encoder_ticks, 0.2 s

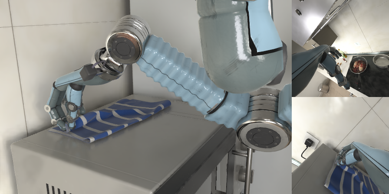R joints 23 45 21 90 11 -85 29, 518 -585 1298, 0 0 -100, 67 -74 0, 0, tips 16 86 124, 26 98 127, 7 99 126, -11 93 122, -28 96 106. L joints 98 42 -55 107 61 -101 79, 514 -19 1519, 0 0 -100, -100 0 0, 108, tips 16 -23 126, 25 -155 127, 7 -155 127, -11 -156 122, -28 -156 103. Torso joints 706. Camera 485 45 1523, -21 -94 -27, -98 22 -2
2313,2565,2288,3068,2173,1079,2382,0,16,86,124,26,98,127,7,99,126,-11,93,122,-28,96,106,3158,2522,1417,3265,2741,898,2942,108,16,-23,126,25,-155,127,7,-155,127,-11,-156,122,-28,-156,103,706

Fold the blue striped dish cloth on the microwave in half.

2323,2576,2292,3070,2181,1063,2376,0,18,102,116,23,83,122,6,91,124,-11,93,122,-28,96,106,3158,2522,1417,3265,2741,898,2942,108,16,-23,126,25,-155,127,7,-155,127,-11,-156,122,-28,-156,103,706
